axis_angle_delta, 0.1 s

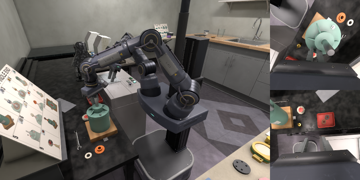R 335 -241 953, 38 0 -93, 0 -100 0, 48. L 500 -48 913, 0 0 -100, 87 50 -1, 10. Base. Camera 609 622 1366, -41 -77 -49, -88 48 0

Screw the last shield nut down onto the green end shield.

left position: 0.0 0.0 0.0; rotation: 0.07 -0.06 -1.00 3.3; gripper: 0.0
base: 0.0 0.0 0.0
